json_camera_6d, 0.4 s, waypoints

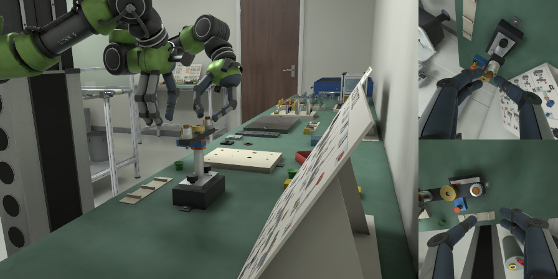R -99 -50 708, 3 97 23, -43 22 -88, 40, tips 0 -29 145, 12 28 147, -12 28 147. L -1 -64 804, -33 87 -37, 94 34 -5, 19, tips 0 19 146, 12 -17 147, -12 -17 146. Base. Camera 313, -3 -97 -23
{"right": {"position": [-0.099, -0.050, 0.708], "rotation": [0.902, 0.069, -0.425, -0.430, 0.220, -0.876], "gripper": 0.040, "thumb": [0.000, -0.029, 0.145], "index": [0.012, 0.028, 0.147], "middle": [-0.012, 0.028, 0.147]}, "left": {"position": [-0.001, -0.064, 0.804], "rotation": [-0.082, 0.360, 0.929, 0.940, 0.338, -0.049], "gripper": 0.019, "thumb": [0.000, 0.019, 0.146], "index": [0.012, -0.017, 0.147], "middle": [-0.012, -0.017, 0.146]}, "base": [0.000, 0.000, 0.000]}

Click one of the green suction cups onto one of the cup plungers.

{"right": {"position": [-0.099, -0.050, 0.708], "rotation": [0.902, 0.070, -0.425, -0.430, 0.219, -0.876], "gripper": 0.040, "thumb": [0.000, -0.029, 0.145], "index": [0.012, 0.028, 0.147], "middle": [-0.012, 0.028, 0.147]}, "left": {"position": [0.008, -0.101, 0.811], "rotation": [-0.082, 0.361, 0.929, 0.940, 0.338, -0.049], "gripper": 0.019, "thumb": [0.000, 0.019, 0.146], "index": [0.012, -0.017, 0.147], "middle": [-0.012, -0.016, 0.147]}, "base": [0.000, 0.000, 0.000]}
